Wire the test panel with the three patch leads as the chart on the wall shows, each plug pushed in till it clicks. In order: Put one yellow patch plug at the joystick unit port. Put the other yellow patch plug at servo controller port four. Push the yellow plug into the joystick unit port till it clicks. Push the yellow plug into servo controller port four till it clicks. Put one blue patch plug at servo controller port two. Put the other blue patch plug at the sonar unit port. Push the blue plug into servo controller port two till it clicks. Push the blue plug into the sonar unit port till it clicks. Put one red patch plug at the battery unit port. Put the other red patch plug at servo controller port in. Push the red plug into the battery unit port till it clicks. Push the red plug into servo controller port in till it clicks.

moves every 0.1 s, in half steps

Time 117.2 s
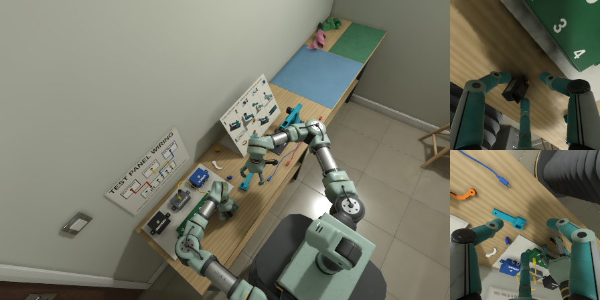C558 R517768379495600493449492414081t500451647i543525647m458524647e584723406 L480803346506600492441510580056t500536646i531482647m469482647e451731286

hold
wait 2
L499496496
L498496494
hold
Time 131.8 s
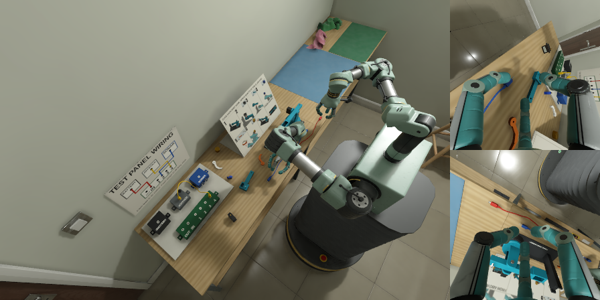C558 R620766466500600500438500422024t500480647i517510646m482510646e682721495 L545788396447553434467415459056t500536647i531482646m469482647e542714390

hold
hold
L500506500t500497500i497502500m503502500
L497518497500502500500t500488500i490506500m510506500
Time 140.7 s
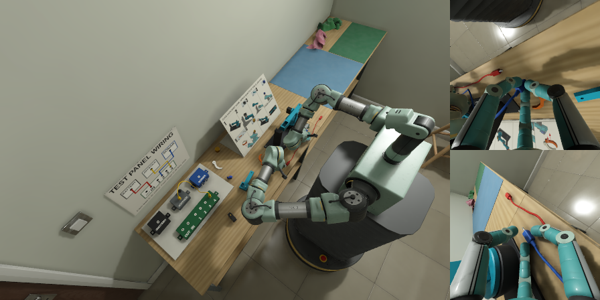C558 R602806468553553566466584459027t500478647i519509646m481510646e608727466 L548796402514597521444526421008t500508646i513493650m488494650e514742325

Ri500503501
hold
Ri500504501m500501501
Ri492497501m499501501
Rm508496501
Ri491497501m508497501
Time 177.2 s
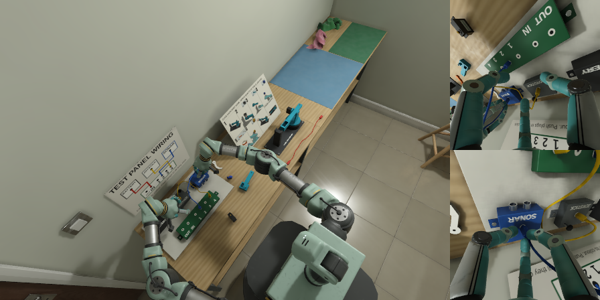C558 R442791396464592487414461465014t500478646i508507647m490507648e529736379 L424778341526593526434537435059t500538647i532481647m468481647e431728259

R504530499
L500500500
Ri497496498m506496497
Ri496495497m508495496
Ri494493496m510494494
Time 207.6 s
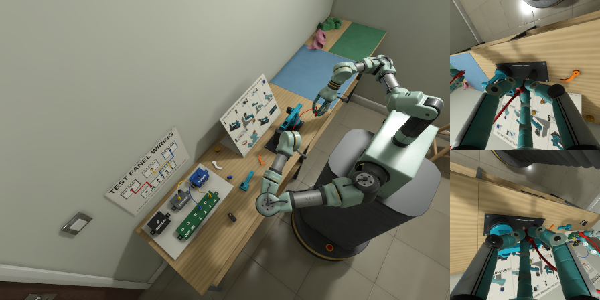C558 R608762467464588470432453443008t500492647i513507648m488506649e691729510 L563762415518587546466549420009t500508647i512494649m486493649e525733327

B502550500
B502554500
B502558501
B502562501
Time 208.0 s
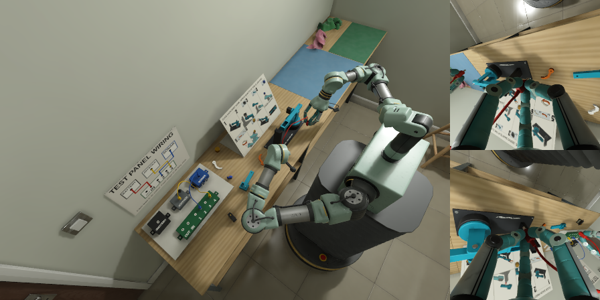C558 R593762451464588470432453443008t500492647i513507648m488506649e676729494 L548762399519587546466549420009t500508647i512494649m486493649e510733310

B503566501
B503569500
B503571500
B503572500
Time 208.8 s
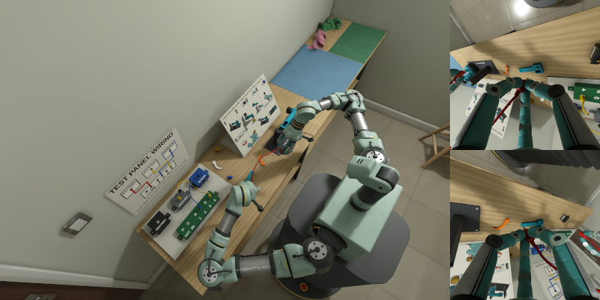C558 R553762406464588470432453443008t500492647i513507648m488506649e636729451 L508762355518587546466550420009t500508647i512494649m486493649e470733267

B503577500
B503576501
B503574501
B503573501
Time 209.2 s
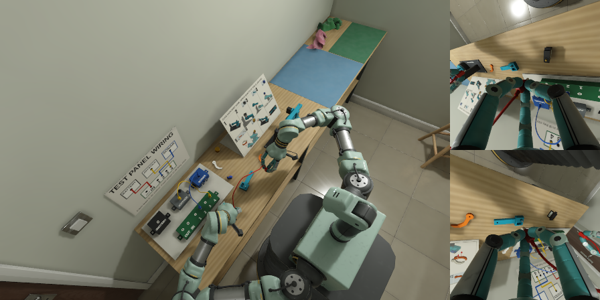C558 R531762383464588470433453443008t500492647i513507648m488506649e614729427 L486762331518587546467550420009t500508647i512494649m486493649e449733243

B503571500
B503569500
B502566500
B502563501
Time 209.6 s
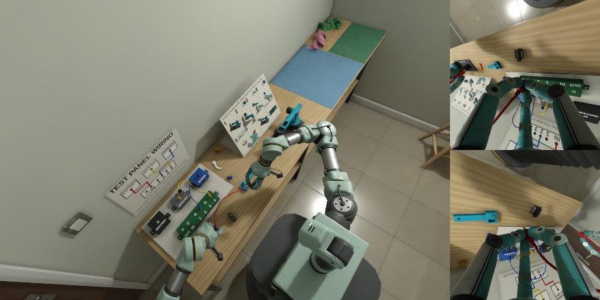C558 R511762361464588470433453443008t500492647i513507648m488506649e595729406 L467762309518587546467550420009t500508647i512494649m486493649e430733222

B502559501
B503555500
B502551500
B502547500
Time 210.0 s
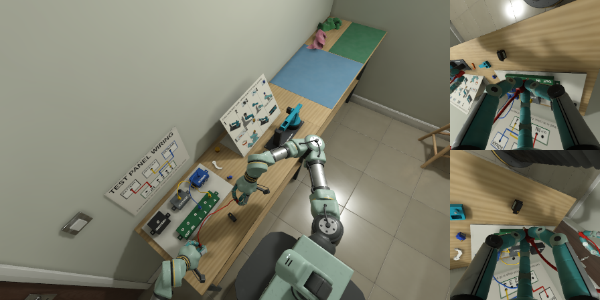C558 R495762344464588470433453443008t500492647i513507648m488506649e579729389 L451762292518587546467550420009t500508647i512494649m486493649e414733204

B502542501
B502537500
B501532500
B501526500
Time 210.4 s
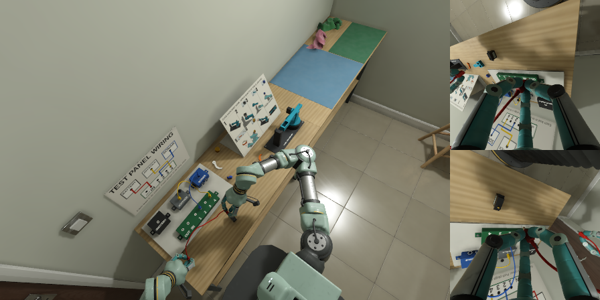C558 R484762332464588470433453443008t500492647i513507648m488506649e568729377 L440762280518587546467550420009t500508647i512494649m486493649e403733192

B501520501
B500515500
B500509500
hold
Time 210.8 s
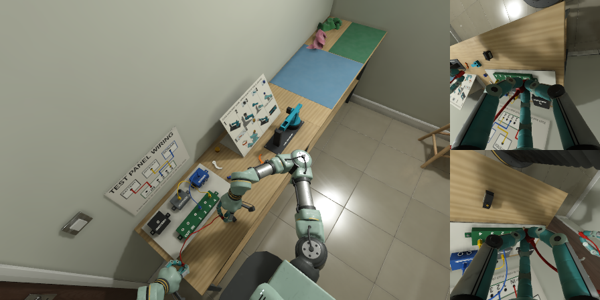C558 R480762327464588470433453443008t500492647i513507648m488506649e564729372 L436762275518587546467550420009t500508647i512494649m486493649e399733187

hold
hold
hold
hold
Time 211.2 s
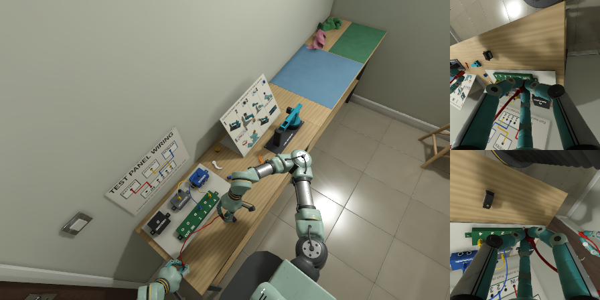C558 R480762328464588470433453443008t500492647i513507648m488506649e563729372 L436762276518587546467549420009t500508647i512494649m486493649e399733187

hold
R495498497 L494500506
R489500499502500499500 L485502519502502499500
R477504501503500497500 L471506536
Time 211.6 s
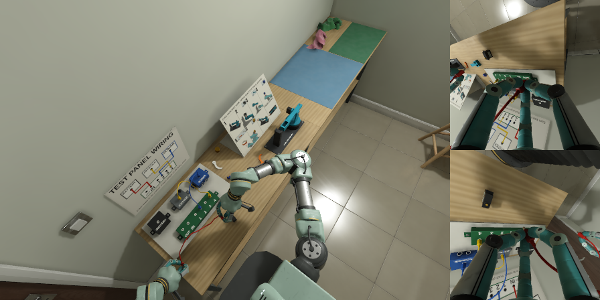C558 R479762327464588470433453443008t500492647i513507648m488506649e562729372 L435762277518587546467550420009t500508647i512494649m486493649e399733188

R469506501 L461508545503502497500
R464508498503500497500 L457510551503502497500
R464508498503502497500 L455510551503502497500
R466506498505502496500 L456508553503504497500
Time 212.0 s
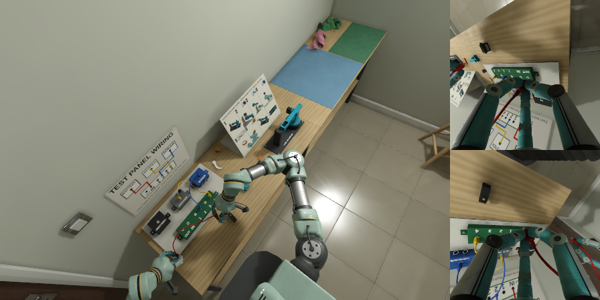C558 R473764328466590472432456442008t500492647i513507648m488506649e555729372 L427764286521586547466552421009t500508647i512494649m486493649e399735193

R468506499505502496500 L456508553
R469508501503500497500 L457510551504502499500
R465508502503500497500 L457512551504502499500
R463508503503500497500 L457510551504502499500
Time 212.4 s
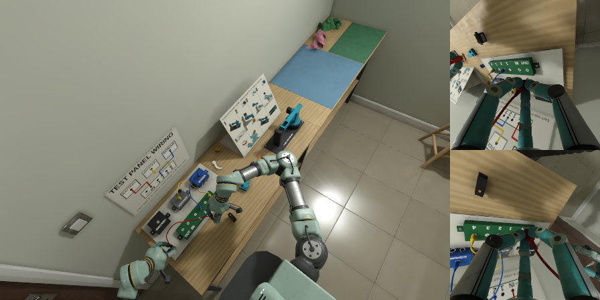C558 R467766328468591474430459441008t500492647i513507648m488506649e548729371 L419767295523584548466554423009t500508647i512494649m486493649e399737200

R465508500505500496500 L456508553503502497500
R465510502505502494500 L457508553503502497500
R467510502505502494500 L459510552504502499500
R467512502 L459514552504502499500
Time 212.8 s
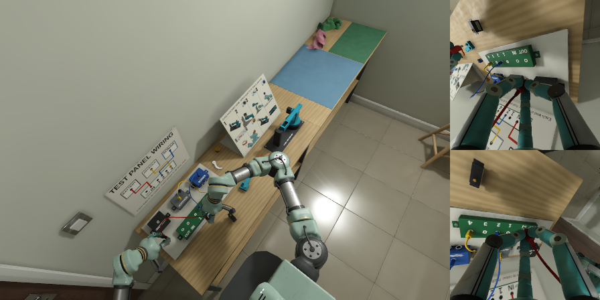C558 R460768329471593476429463441008t500492647i513507648m488506649e540729370 L411769305526583549466556424009t500508647i512494649m486493649e399737208

R467512502505500496500 L457516553
R467514502505500496500 L457520551
R467514502505500494500 L456520549
R468514504505502496500 L458522546
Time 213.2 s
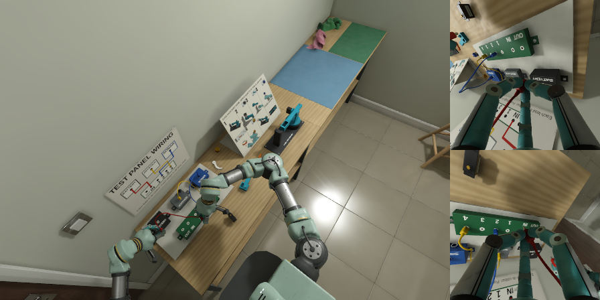C558 R454771329474594479428466440008t500492647i513507648m488506649e534729369 L403773315527582550465557425009t500508647i512494649m486493649e401738217

R470514503505502496500 L455524545
R471514502505502496500 L456528542
R470514503505502494500 L458532542
R470516503505502494500 L464538538
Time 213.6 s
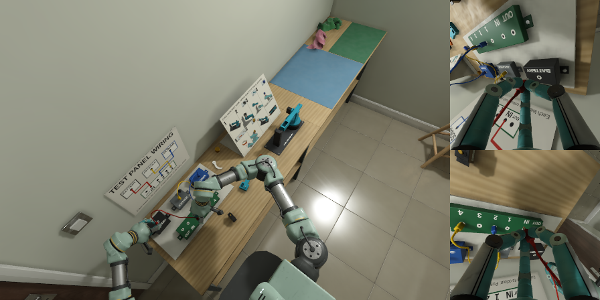C558 R448774330476595482426470440008t500492647i513507648m488506649e527729367 L394778323527582550465557425009t500508647i512494649m486493649e404738228

R472516504505500494500 L469542535
R476512503503500497500 L475540527
R482508501503500497500 L483530520
L492516509
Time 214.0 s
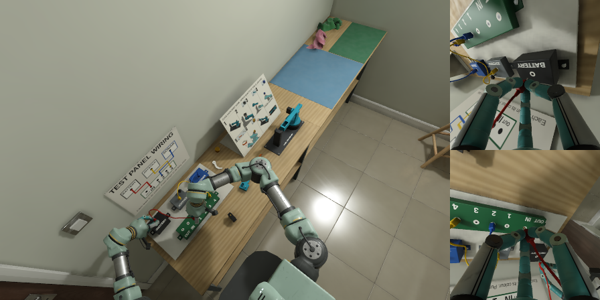C558 R444777331479596484425474439008t500492647i513507648m488506649e522728364 L389786329527582550465557425009t500508647i512494649m486493649e408739237

R498500499
hold
hold
hold
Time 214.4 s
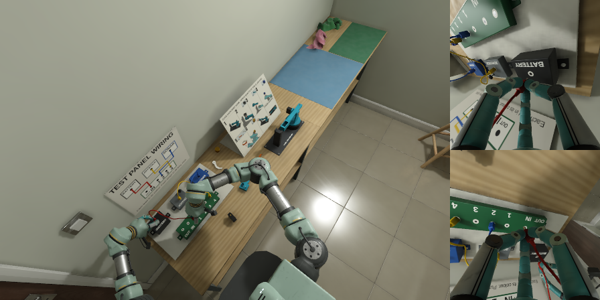C558 R443778332480597484425474439008t500492647i513507648m488506649e521728364 L388787329526582550465557425009t500508647i512494649m486493649e409739238

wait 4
L503504497
L505510496
L505516496
L506512498
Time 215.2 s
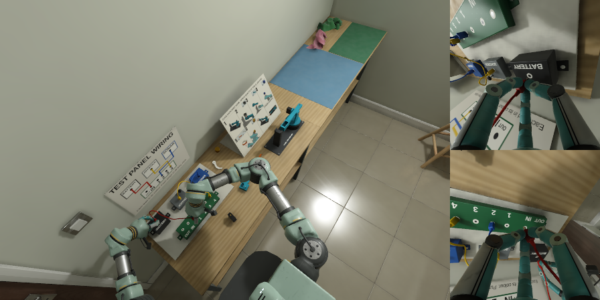C558 R443778331480597484425474439008t500492647i513507648m488506649e521728364 L389788329526582550465556425009t500508647i512494649m486493649e409740238

L503506497
hold
hold
hold
L506500498
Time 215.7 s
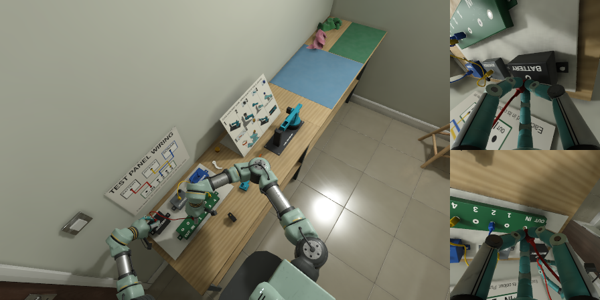C558 R443778331480597484425474439008t500492647i513507648m488506649e521728364 L389790329526582550465557425009t500508647i512494649m486493649e409741238

L506502498
L506504498
L504504499
L503504497
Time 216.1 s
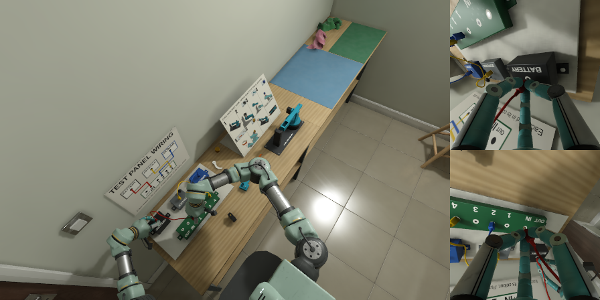C558 R443778331480597484425474439008t500492647i513507648m488506649e521728364 L389791329526582550465557425008t500508647i512494649m486493649e409741238

L503506497
L503508497
L503510497
hold
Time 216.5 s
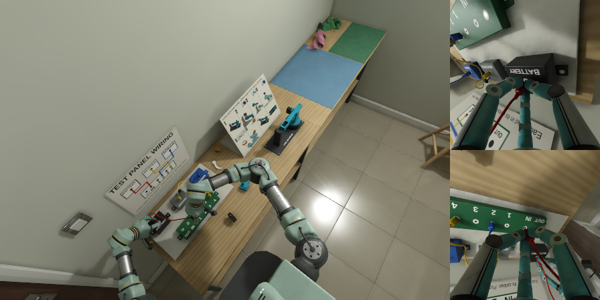C558 R443778332480597484425474439008t500492647i513507648m488506649e521728364 L389792329526582550465557425009t500508647i511494649m486493649e410742239

hold
hold
hold
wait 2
L504498499498500501500
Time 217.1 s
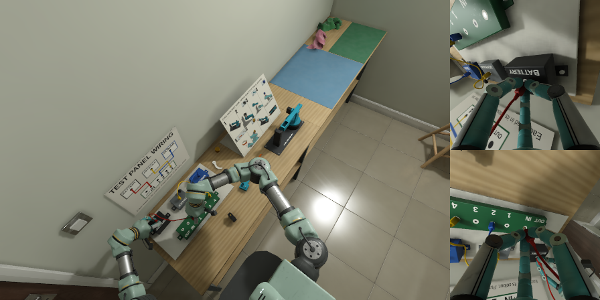C558 R443778331480597484425474439008t500492647i513507648m488506649e521728364 L389793329526582550465557425008t500508647i511494649m487492649e410742239

L504498499495500504500
L504498501489500505500
L505498503487500506500
L505498503487500506500
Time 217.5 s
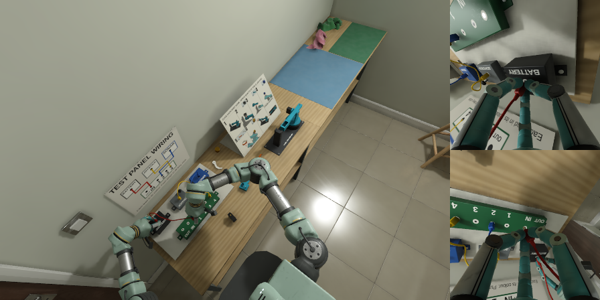C558 R443778331480597484425474439008t500492647i513507648m488506649e521728364 L389793330525585547464553423008t500508647i511494649m487492649e411740242

L504498501491500505500
hold
L503500497496500501500
hold
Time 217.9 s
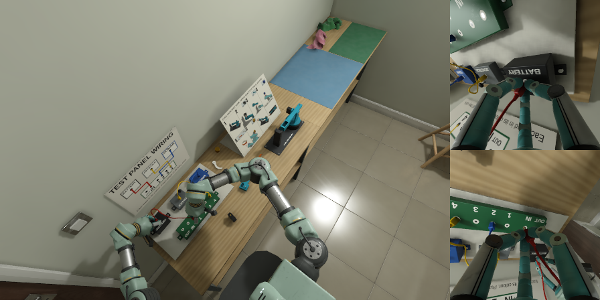C558 R443778332480597484425474439008t500492647i513507648m488506649e521728364 L389793330523588542463548420008t500508647i511493649m487492649e412738244

hold
hold
Li492505495m508505496
Li490506493m514508492
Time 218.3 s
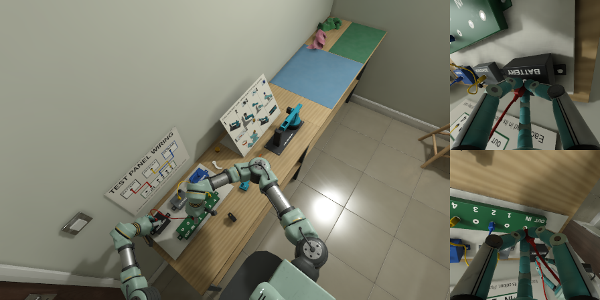C558 R443778332480597484425474439008t500492647i513507648m488506649e521728364 L389793330523588541463547420008t500508647i511494649m487492649e412738245

hold
Li491503495m514505493
Lt500498499i490502496m513504494
Lt500497499
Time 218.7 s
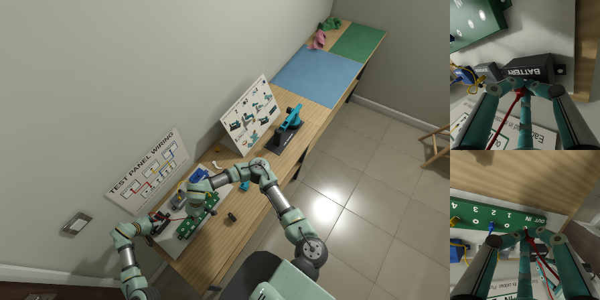C558 R443778332480597484425474439008t500492647i513507648m488506649e521728364 L389793330523588541463547420007t500509647i511496647m488495648e412738245

Lt500496499
hold
hold
hold
L505500496
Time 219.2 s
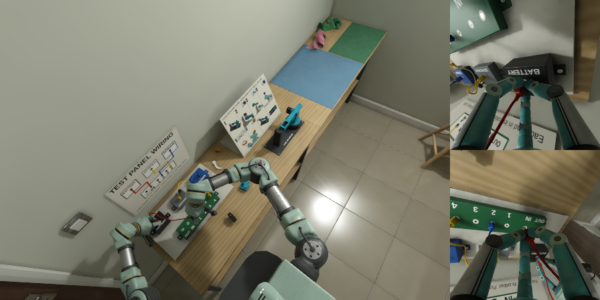C558 R443778331480597484425474439008t500492647i513507648m488506649e521728364 L389793330523588541463547420006t500508647i511496647m488494648e412738245

L506502498
L506504498
L506506498
Lt500500499
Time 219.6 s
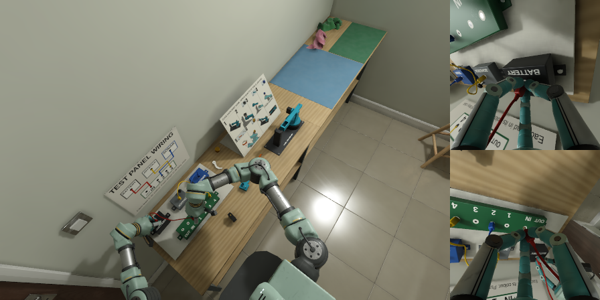C558 R443778331480597484425474439008t500492647i513507648m488506649e521728364 L389793330523588542463547420006t500508647i511496647m488494648e412738245

hold
hold
Lt500500499
Lt500499499
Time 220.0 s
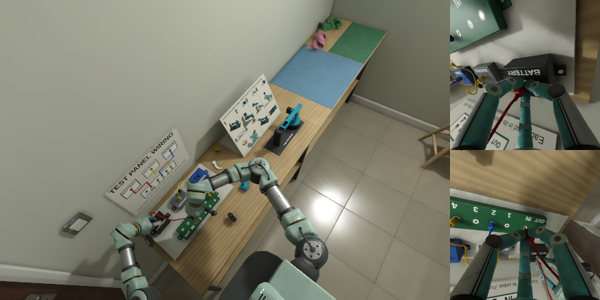C558 R443778332480597484425474439008t500492647i513507648m488506649e521728364 L389793330523588542463547420007t500509646i511496647m488494648e412738245

hold
hold
L505504496498500501500
L506504498495500504500
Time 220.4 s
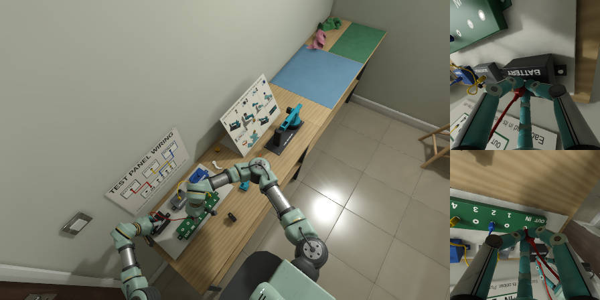C558 R443778331480597484425474439008t500492647i513507648m488506649e521728364 L389793330523588542463547420007t500509646i511496647m488494648e412738245

L506504498491500505500
L506506498487500506500
L505508496485500507500
L506508498485500507500
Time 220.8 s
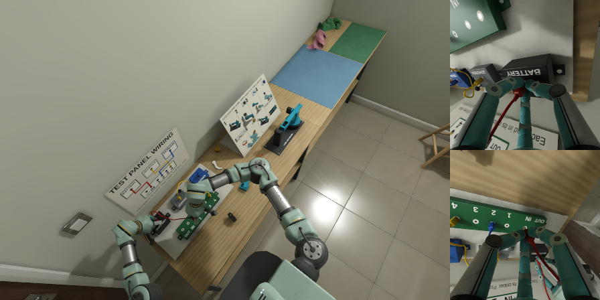C558 R443778331480597484425474439008t500492647i513507648m488506649e521728364 L389793331520591536461541417006t500508646i511496647m489494647e414736249

L505508496487500506500
Lt500501502
L505506496494500502500t500502504
Lt500503504
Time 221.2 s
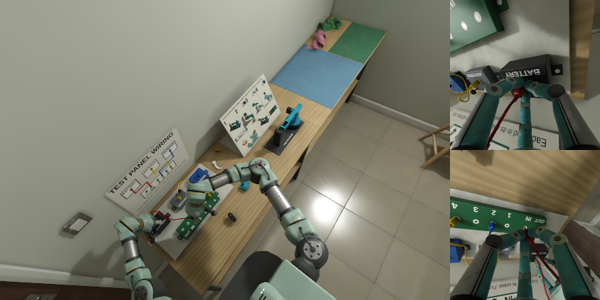C558 R443778331480597484425474439008t500492647i513507648m488506649e521728364 L389794331518593531461536415005t500507646i511496648m489494648e417734252

Lt500504504
Lt500506504
Lt500508503
hold
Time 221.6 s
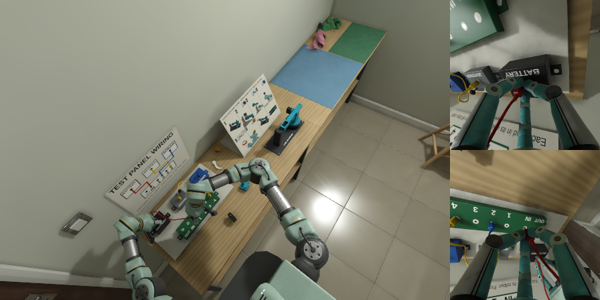C558 R443777331480597484425474439008t500492647i513507648m488506649e521728364 L389793330517594530460535415005t500506647i512495648m488494648e417734253

L505506496
L505502494
L505498494
L505496494
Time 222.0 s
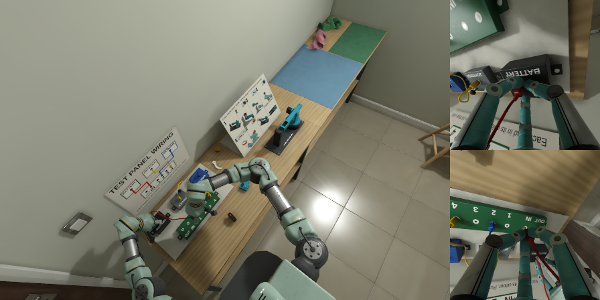C558 R443778332480597484425474439008t500492647i513507648m488506649e521729364 L389793331517594530460535415006t500507647i512496648m488495648e417734253

L504494493
Lt500501499
Lt500500498
Lt500500497
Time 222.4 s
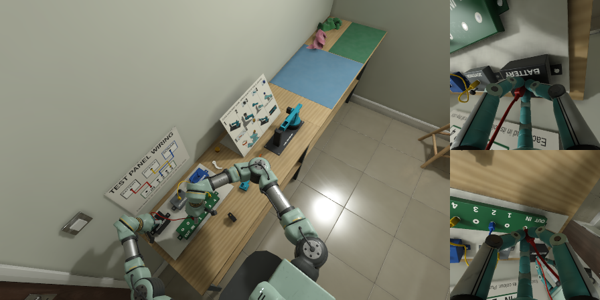C558 R443778332480597484425474439008t500492647i513507648m488506649e521728364 L389793331518594530460534415006t500508646i512496648m488495648e416734252

Lt500499497
Lt500499499
Lt500500502i507496500m494496500
Lm492496499
Lt500500502i507495499m492496499
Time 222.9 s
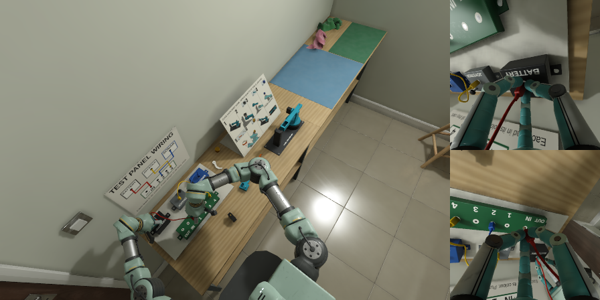C558 R443778332480597484425474439008t500492647i513507648m488506649e521728364 L389793330518594530461535415009t500508646i514495647m486494647e416734252

Li506496500m493496500
L505498496i502499500m498499501
Li500500501m501500501
Li498501501
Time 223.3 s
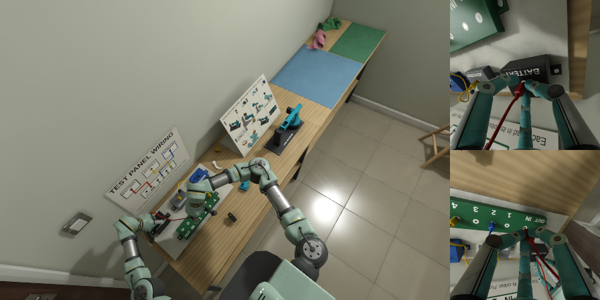C558 R443778332480597484425474439008t500492647i513507648m488506649e521728364 L389793330518594530461535415019t500508647i520491647m480490648e416734252

Lt500500499
Lt500499499i499500500m501500500
Lt500499499
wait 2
Lt500499500
L506496494
hold
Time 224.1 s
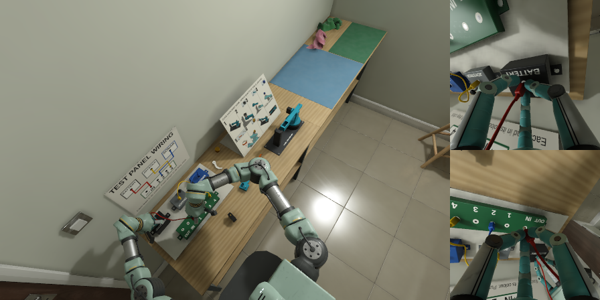C558 R443778332480597484425474439008t500492647i513507648m488506649e521728364 L389793330518594530461535415017t500508647i518492648m482491648e416734252

L506496492
hold
hold
Lt500499500
hold
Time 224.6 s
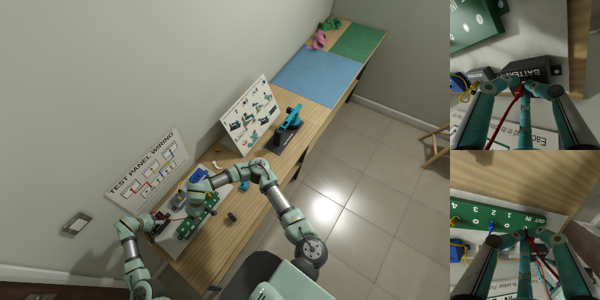C558 R443778332480597484425474439008t500492647i513507648m488506649e521728364 L390793330518594530460535415016t500507647i518492648m482491648e416734251

Lt500510500i496500499m504501499
L505494496t500518500i501497499m499498499
L505488496t500515500
L505482496501500502500t500510500
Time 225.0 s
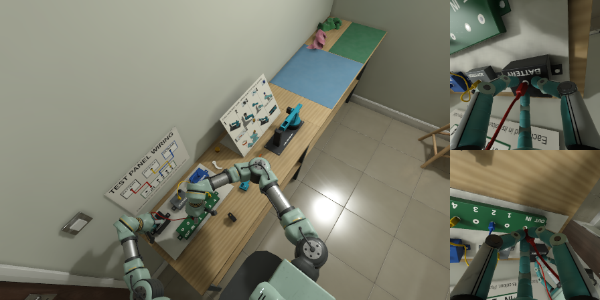C558 R443778332480597484425474439008t500492647i513507648m488506649e521728364 L390792330518594530461535415027t500522646i518489647m481489647e416734251

L503478497503498503500
L503474497t500500501
L504474499503498503500t500498501
L504478499503500503500
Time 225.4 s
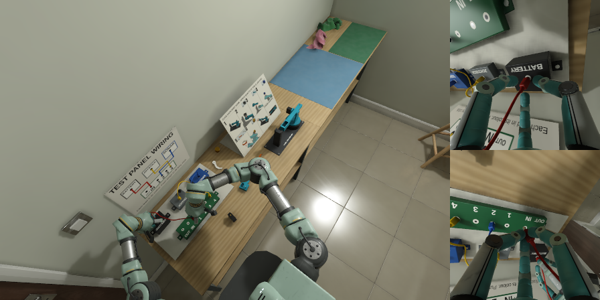C558 R443778332480597484425474439008t500492647i513507648m488506649e521728364 L390788331515594532461535415029t500523647i519489647m481489647e414732249

L504482499t500498500
hold
hold
L503498497500498500500
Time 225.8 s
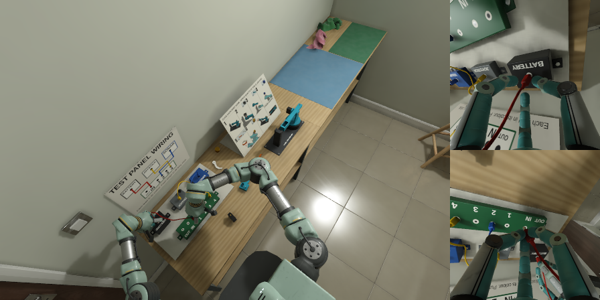C558 R443778332480597484425474439008t500492647i513507648m488506649e521728364 L390787331515593532460535415028t500522647i519489647m481489647e413731248

hold
hold
L505496496i491505500m508505501
Li492504501
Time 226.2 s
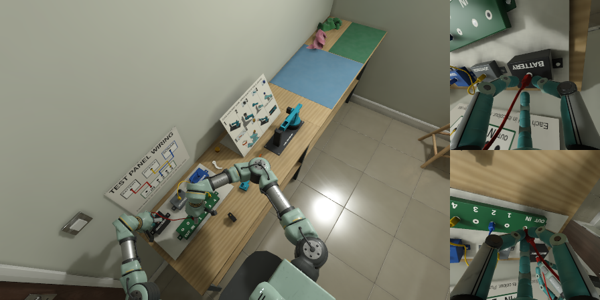C558 R443778332480597484425474439008t500492647i513507648m488506649e521728364 L390787331515594532461535415023t500522647i516491647m484491648e413731248

Li492505501m508504501
Li493504499m508504499
hold
hold
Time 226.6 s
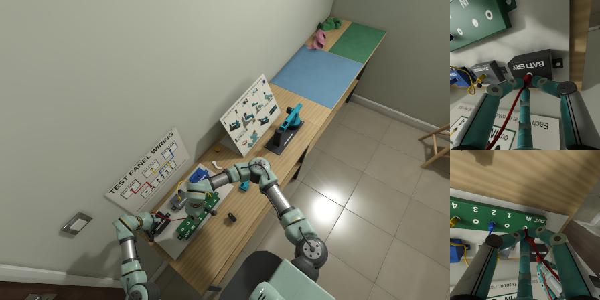C558 R443778332480597484425474439008t500492647i513507648m488506649e521728364 L390787331515594532461535415013t500522647i509495648m491495648e413731248

Li496502498m505503498
Li493503497m507504497
Li491504496m508505495
Li490503495m509504494
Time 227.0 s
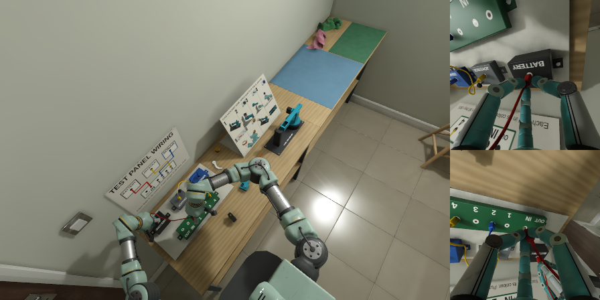C558 R443778332480597484425474439008t500492647i513507648m488506649e521728364 L390787331515594532461535415011t500522647i508497647m491497647e413731248

Li488502494m511503493
Li488500494m512501493
hold
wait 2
L501496496
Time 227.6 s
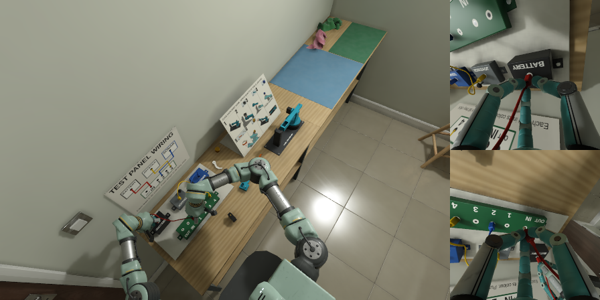C558 R443778332480597484425474439008t500492647i513507648m488506649e521728364 L390787331515594532461535415011t500522647i508497647m491497646e413731248

hold
hold
hold
L501500496
L501504496
